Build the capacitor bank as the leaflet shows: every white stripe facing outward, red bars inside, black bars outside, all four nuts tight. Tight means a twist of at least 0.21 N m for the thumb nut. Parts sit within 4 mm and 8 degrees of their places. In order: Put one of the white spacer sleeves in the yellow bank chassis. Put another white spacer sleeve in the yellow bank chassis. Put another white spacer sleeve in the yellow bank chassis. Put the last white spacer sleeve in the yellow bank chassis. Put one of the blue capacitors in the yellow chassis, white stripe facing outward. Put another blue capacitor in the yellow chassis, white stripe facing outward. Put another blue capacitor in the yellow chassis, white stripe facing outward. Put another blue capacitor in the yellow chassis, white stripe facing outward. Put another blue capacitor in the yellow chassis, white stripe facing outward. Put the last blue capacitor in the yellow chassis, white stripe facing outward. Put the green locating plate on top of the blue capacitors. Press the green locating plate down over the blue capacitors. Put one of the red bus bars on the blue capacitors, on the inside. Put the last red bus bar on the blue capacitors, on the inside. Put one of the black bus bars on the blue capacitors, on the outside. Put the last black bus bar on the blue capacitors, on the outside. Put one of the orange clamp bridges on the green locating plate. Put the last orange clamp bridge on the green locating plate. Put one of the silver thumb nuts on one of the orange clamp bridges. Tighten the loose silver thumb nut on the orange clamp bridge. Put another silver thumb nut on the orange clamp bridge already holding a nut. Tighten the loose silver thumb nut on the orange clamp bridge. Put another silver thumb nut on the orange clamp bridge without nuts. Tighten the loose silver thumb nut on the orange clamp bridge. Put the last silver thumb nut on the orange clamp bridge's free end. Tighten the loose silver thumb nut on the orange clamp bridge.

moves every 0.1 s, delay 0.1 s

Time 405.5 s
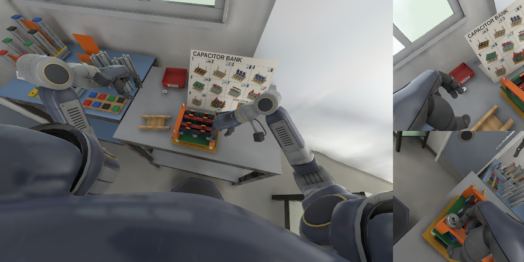C564 R525631314500600500400500503020t515520624i515567624m507544574r490540566l479539559e594613262 L439595342519598510471515405040t515481624i524426626m506426626r490460566l478461559e410616276 E512563

R505500493i501501500
R504499494i500505501
R503499494i499507501
R501500493i499508502
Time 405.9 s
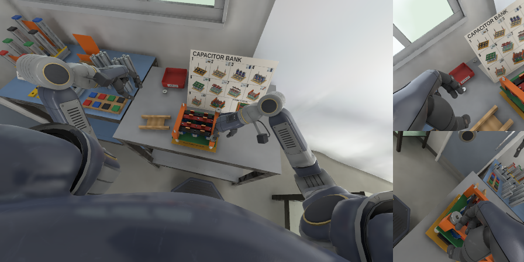C563 R527631312500600500400500503020t515520624i516567624m507544574r490540566l479539559e595614260 L439595342519598510471515405040t515481624i524426626m506426626r490460566l478461559e410616276 E512563

R500500491i499508501
R499500491i500509501
R497500491i500509501
R496500492i500510501
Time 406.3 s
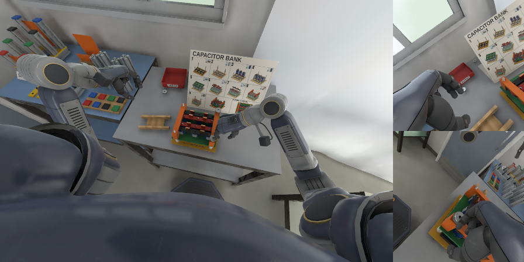C563 R528631310500600500400500503021t515520624i515568624m507544574r490540566l479539559e594615258 L439595342519598510471515405040t515481624i524426626m506426626r490460566l478461559e409616277 E512563

R496500492i500512502
R495500493i500513502
R494501494i499513501
R492501494i499514501
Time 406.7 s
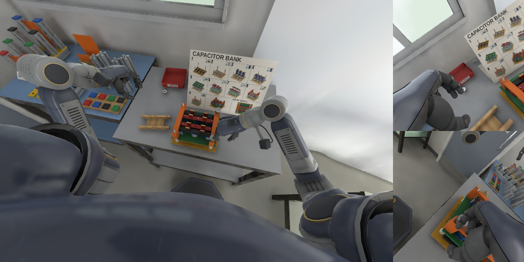C563 R527631308500600500400500503021t515520624i516568625m507544574r490540566l479539559e593616257 L439595342519598510471515405040t515481624i524426626m506426626r490460566l478461559e409616277 E512563

R491501495i499516501
R491501496i498517501
R491501498i498518501
R492501500
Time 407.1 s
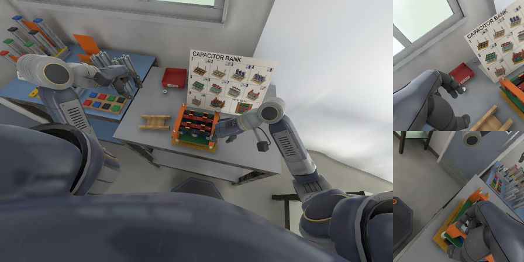C563 R525631306500600499400500502025t515520624i516576626m506544574r490540566l479539559e593616257 L439595342519598510471515405040t515481624i524426626m506426626r490460566l478461559e409616277 E512563

R494500501i498507499
R495500501i499497500
R496500501i500490500
R497499502i501489500
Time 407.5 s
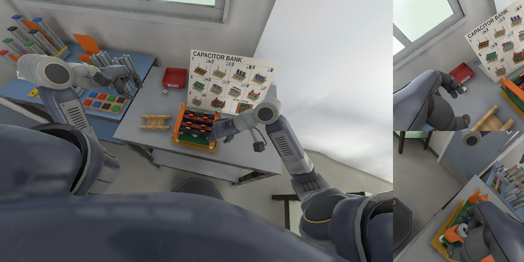C563 R522631307500600499400500503028t515520624i514582626m506544574r490540566l479539559e592616258 L439595342519598510471515405040t515481624i524426626m506426626r490460566l478461559e410616277 E512563

R497499504i501492499
R498500505i500493499
R500500506i500494499
R502500507i499494499
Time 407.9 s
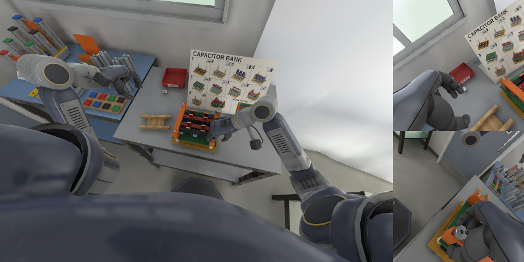C563 R520631309500600499400500502025t515520624i516577625m506544574r490540566l479539559e592615262 L439595342519598510471515405040t515481624i524426626m506426626r490460566l478461559e410616277 E512563

R503500507i499493499
R504500506
R505500506i500491499
R505500505i500490499
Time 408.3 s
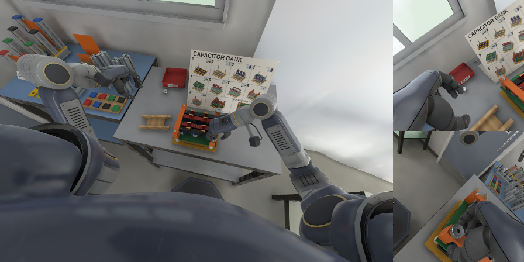C563 R521631311500600499400500502026t515520624i514578625m506544574r490540566l479539559e593615263 L439595342519598510471515405040t515481624i524426626m506426626r490460566l478461559e410616277 E512563

Ri501489499
R504500500i501488499
Ri502487499
hold
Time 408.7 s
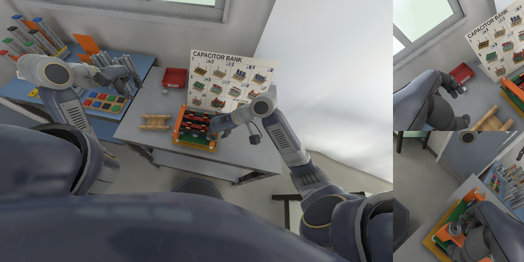C563 R521631312500600500400500503026t515520624i514578626m506544574r490540566l479539559e593614263 L439595342519598510471515405040t515481624i524426626m506426626r490460566l478461559e410616277 E512563

Ri502486498
R505500500i502485498
R507500501
R508500502i502484498
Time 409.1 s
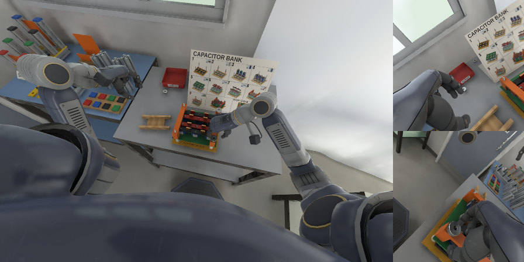C563 R521631312500600500400500503025t515520624i514577626m507544574r490540566l479539559e593614263 L439595342519598510471515405040t515481624i524426626m506426626r490460566l478461559e410616277 E512563

R509500502
R509500500i503483497
R510500498
R509500496
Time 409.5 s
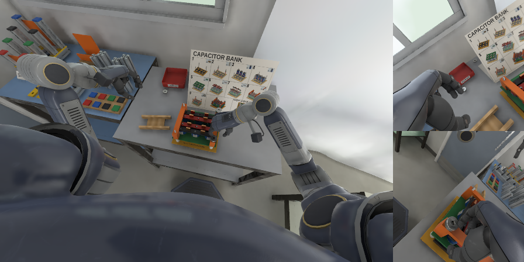C564 R524631314500600500400500504023t515520624i514572625m507544574r490540566l479539559e594614262 L439595342519598509471515405040t515481624i524426626m506426626r490460566l478461559e410616276 E512563

R507500496i502495499
R505500495i501500500
R505500496i499508502
R504500495i498511502
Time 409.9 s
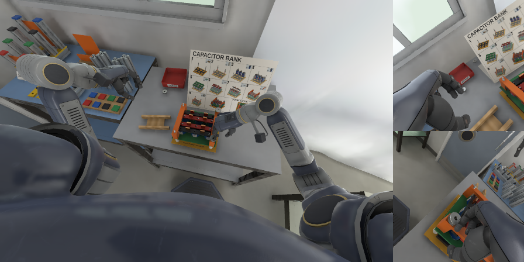C563 R526632314500600500400500503018t515520624i517562623m507544574r490540566l479539559e594614261 L439595342519598510471515405040t515481624i524426626m506426626r490460566l478461559e410616277 E512563

R503500494i498512502
R502501493i499511501
R500501491i500511501
R498501491i500511501
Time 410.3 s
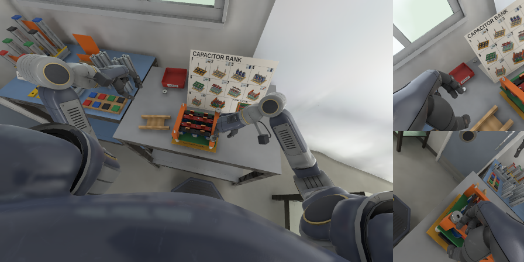C564 R528631312500600500400500503021t515520624i515569625m507544574r490540566l479539559e593615259 L439595342519598509471515405040t515481624i524426626m506426626r490460566l478461559e409616276 E512563

R497501491
R496501491i500512501e501500497
R494501491i500513501
R494501492i500515501
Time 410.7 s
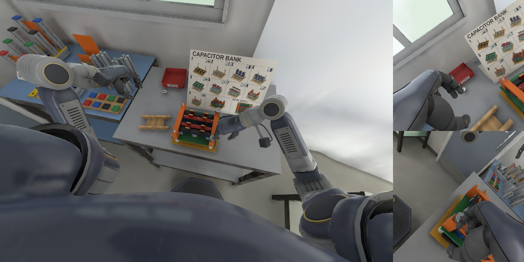C563 R528632309500600500400500503021t515520624i515569625m507544574r490540566l479539559e594616257 L439595342519598510471515405040t515481624i524426626m506426626r490460566l478461559e409616277 E512563

R493501493
R492501495i499517501
R492501496
R491502497i498519501
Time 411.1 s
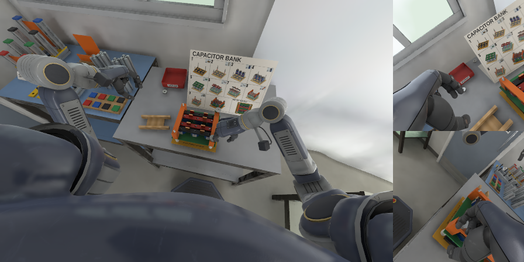C563 R526632307500600499400500502022t515520624i517570625m507544574r490540566l479539559e593616257 L439595342519598510471515405040t515481624i524426626m506426626r490460566l478461559e409616277 E512563

R491502499i498518501
R492501500
R494500500i498504500
R495499500i499494500
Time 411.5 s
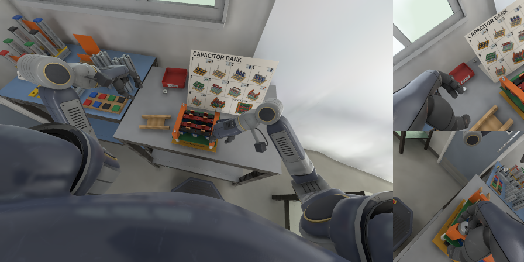C563 R524632306500600499400500503031t515520624i515588626m506544574r490540566l479539559e593617257 L439595342519598510471515405040t515481624i524426626m506426626r490460566l478461559e410616277 E512563

R496499500i500488500
R496499502i501488499
R497500503i501492499
R498500505i500493499
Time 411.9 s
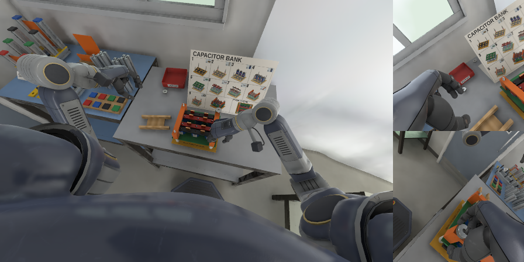C563 R521632307500600499400500502026t515520624i515577625m506544574r490540566l479539559e592616259 L439595342519598510471515405040t515481624i524426626m506426626r490460566l478461559e410616277 E512563

R499500506
R501499506i499495500
R502499506i499494500
R503500507
